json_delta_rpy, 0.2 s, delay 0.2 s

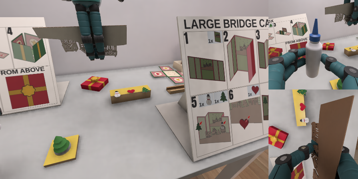R 460 -156 190, 0 0 -100, -93 38 0, 0, tips 0 -5 145, 12 4 146, -12 4 146. L 411 56 147, 86 -50 -8, -50 -84 -21, 25, tips 0 22 145, 12 -20 147, -12 -21 146. Base. Head -38 32. Camera 179 -56 262, 67 -52 -53, -61 -79 0

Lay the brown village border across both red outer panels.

{"right": {"position": {"x": -0.5, "y": 0.3, "z": -0.2}}, "left": {"grip": 0.08}, "base": {"forward": -17.8, "left": 30.6, "turn_left": 0.3}}
